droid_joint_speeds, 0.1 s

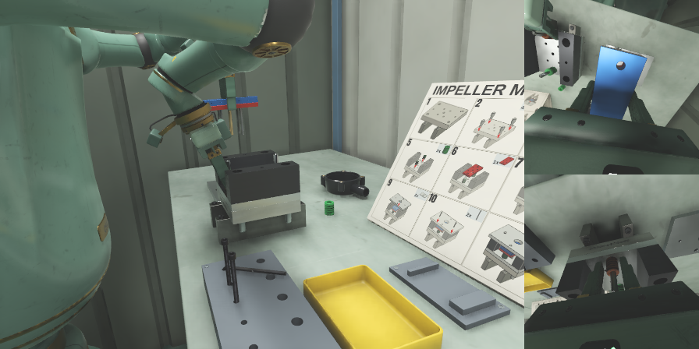R joints 95 -10 -102 102 -148 106 81, 362 115 109, 34 0 -94, -1 100 0, 30. L joints 102 65 -80 120 141 -125 -80, 416 297 245, 0 0 -100, -1 100 0, 56. Torso joints 306. Base. Camera 265 -479 287, 26 92 -27, 95 -29 -7

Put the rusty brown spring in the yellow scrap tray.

[0.00, -0.01, 0.01, -0.01, 0.01, 0.01, -0.01, 1.00, 0.00, 0.00, 0.00, 0.00, 0.00, 0.00, 0.00, 0.58, 0.000, 0.000, 0.000, 0.00]
